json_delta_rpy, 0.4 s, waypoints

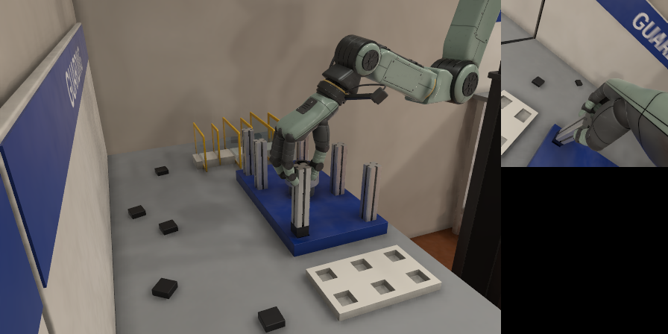R 635 171 180, 1 -1 -100, 99 11 1, 24, tips 19 33 149, 27 76 150, 5 77 150, -16 71 145. Base. Camera 900 873 532, -20 -89 -41, -97 23 -4

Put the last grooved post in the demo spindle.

{"arm": {"position": {"x": 1.0, "y": -0.2, "z": -0.1}, "grip": 0.09, "thumb": {"thumb_x": 2.0, "thumb_y": 22.0, "thumb_z": -6.0}, "index": {"index_x": 0.0, "index_y": -14.0, "index_z": -4.0}, "middle": {"middle_x": 0.5, "middle_y": -6.3, "middle_z": -1.5}, "ring": {"ring_x": 0.0, "ring_y": -0.1, "ring_z": 0.0}}, "base": {"forward": -0.2, "left": 0.0, "turn_left": 0.0}}
